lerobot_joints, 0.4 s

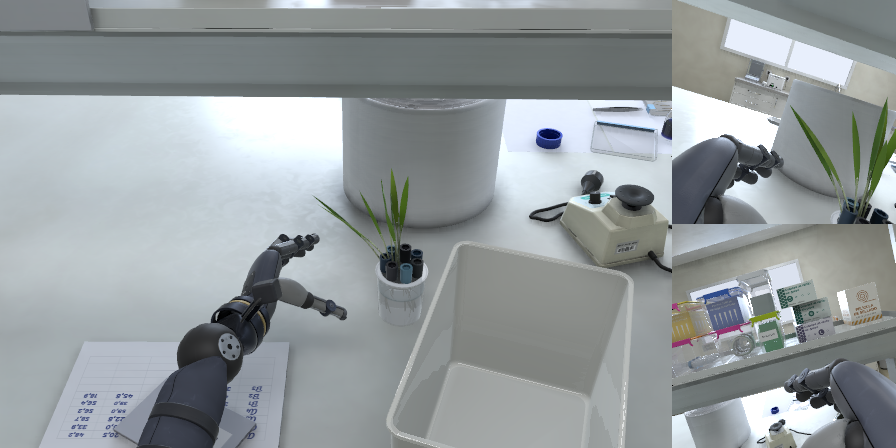R joints 73 32 -17 113 -92 72 -118, 452 -62 490, -10 89 -44, 87 29 38, 96, tips 15 -12 123, 21 106 124, 4 106 125, -13 107 122, -28 104 102. L joints 134 141 -118 97 98 -21 17, 348 701 118, 88 -17 -44, -33 -88 -33, 96, tips 15 12 123, 21 -106 124, 4 -106 125, -13 -107 122, -28 -104 102. Torso joints 706. Camera -118 133 739, 53 61 -59, 75 -66 -2
{"right_j1.pos": 73.3, "right_j2.pos": 32.4, "right_j3.pos": -16.6, "right_j4.pos": 112.6, "right_j5.pos": -91.9, "right_j6.pos": 72.2, "right_j7.pos": -118.0, "right_grip.pos": 100, "right_thumb_x.pos": 14.9, "right_thumb_y.pos": -11.9, "right_thumb_z.pos": 123.1, "right_index_x.pos": 21.1, "right_index_y.pos": 105.6, "right_index_z.pos": 124.2, "right_middle_x.pos": 3.9, "right_middle_y.pos": 106.2, "right_middle_z.pos": 125.3, "right_ring_x.pos": -12.6, "right_ring_y.pos": 106.7, "right_ring_z.pos": 121.6, "right_little_x.pos": -28.1, "right_little_y.pos": 104.3, "right_little_z.pos": 102.2, "left_j1.pos": 134.5, "left_j2.pos": 141.0, "left_j3.pos": -117.6, "left_j4.pos": 97.3, "left_j5.pos": 98.1, "left_j6.pos": -21.0, "left_j7.pos": 16.8, "left_grip.pos": 100, "left_thumb_x.pos": 15.0, "left_thumb_y.pos": 12.0, "left_thumb_z.pos": 123.1, "left_index_x.pos": 21.1, "left_index_y.pos": -105.7, "left_index_z.pos": 124.2, "left_middle_x.pos": 4.0, "left_middle_y.pos": -106.2, "left_middle_z.pos": 125.3, "left_ring_x.pos": -12.5, "left_ring_y.pos": -106.9, "left_ring_z.pos": 121.5, "left_little_x.pos": -28.1, "left_little_y.pos": -104.4, "left_little_z.pos": 102.2, "t1.pos": 705.8}

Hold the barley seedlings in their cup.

{"right_j1.pos": 73.5, "right_j2.pos": 32.4, "right_j3.pos": -16.6, "right_j4.pos": 112.5, "right_j5.pos": -91.8, "right_j6.pos": 72.3, "right_j7.pos": -118.0, "right_grip.pos": 100, "right_thumb_x.pos": 14.9, "right_thumb_y.pos": -11.9, "right_thumb_z.pos": 123.1, "right_index_x.pos": 21.1, "right_index_y.pos": 105.6, "right_index_z.pos": 124.3, "right_middle_x.pos": 3.9, "right_middle_y.pos": 106.2, "right_middle_z.pos": 125.3, "right_ring_x.pos": -12.6, "right_ring_y.pos": 106.7, "right_ring_z.pos": 121.6, "right_little_x.pos": -28.2, "right_little_y.pos": 104.3, "right_little_z.pos": 102.2, "left_j1.pos": 136.8, "left_j2.pos": 140.4, "left_j3.pos": -122.3, "left_j4.pos": 96.6, "left_j5.pos": 98.1, "left_j6.pos": -17.9, "left_j7.pos": 15.4, "left_grip.pos": 100, "left_thumb_x.pos": 15.0, "left_thumb_y.pos": 12.0, "left_thumb_z.pos": 123.1, "left_index_x.pos": 21.1, "left_index_y.pos": -105.6, "left_index_z.pos": 124.2, "left_middle_x.pos": 4.0, "left_middle_y.pos": -106.2, "left_middle_z.pos": 125.3, "left_ring_x.pos": -12.6, "left_ring_y.pos": -106.9, "left_ring_z.pos": 121.5, "left_little_x.pos": -28.2, "left_little_y.pos": -104.4, "left_little_z.pos": 102.2, "t1.pos": 704.9}
